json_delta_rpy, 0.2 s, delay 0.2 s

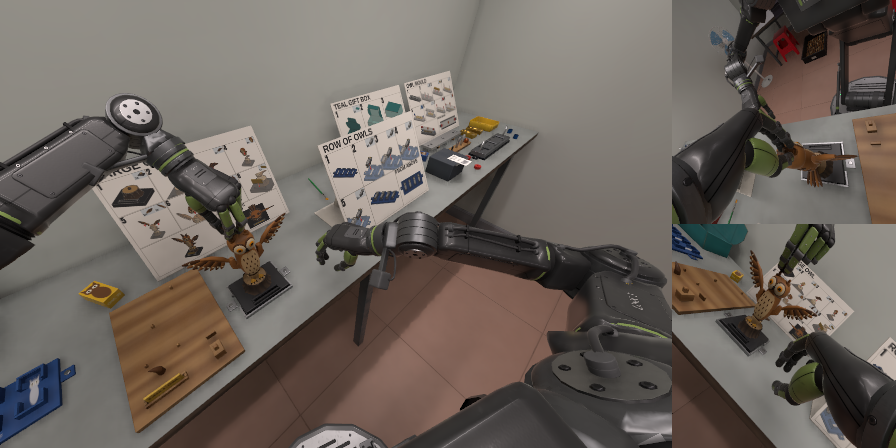R 432 -153 103, 24 21 -95, 73 61 32, 20, tips 15 29 125, 24 65 125, 6 65 125, -10 40 66, -22 39 59. L 498 41 217, 3 -4 -100, 66 75 -1, 4, tips 14 -37 124, 24 -54 125, 6 -57 125, -10 -43 56, -22 -41 51. Base. Camera 100 -32 551, 68 -27 -68, -37 -93 0

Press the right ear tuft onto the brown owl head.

{"left": {"position": {"x": -0.4, "y": 0.2, "z": 1.8}, "grip": 0.00}}
